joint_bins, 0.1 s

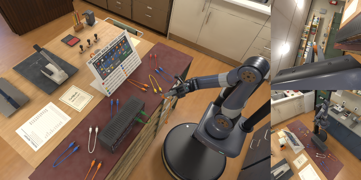R joints 99 12 127 109 85 100, 219 -339 1173, 88 -44 15, -10 -50 -86, 13. Torso joints 494. Base. Camera 767 -166 2005, -48 -32 -82, -56 83 0

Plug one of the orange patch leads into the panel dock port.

123 136 133 137 128 126 1 128 128 128 128
